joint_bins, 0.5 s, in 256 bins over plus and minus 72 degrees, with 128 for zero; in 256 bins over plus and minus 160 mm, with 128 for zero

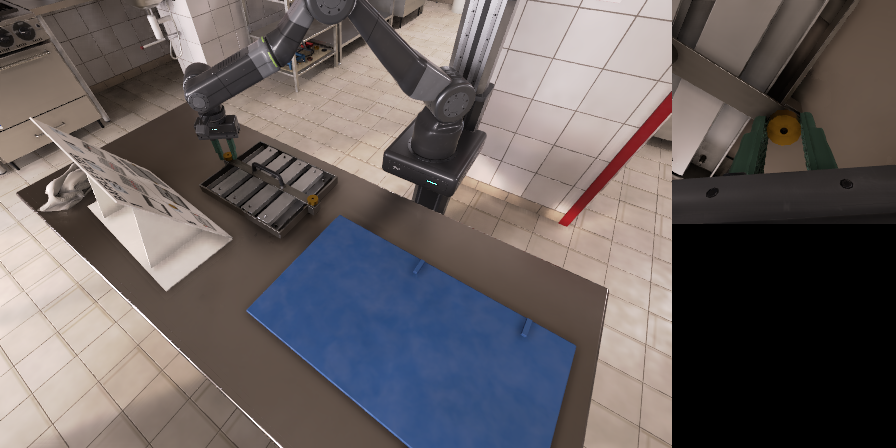R joints 42 58 54 0 68 -81, 503 -488 928, 0 0 -100, 62 -78 0, 28. Torso joints 480. Base. Camera 923 223 1510, -51 -37 -78, -57 82 -2

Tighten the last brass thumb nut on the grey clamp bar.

128 128 128 128 128 233 1 128 128 128 128
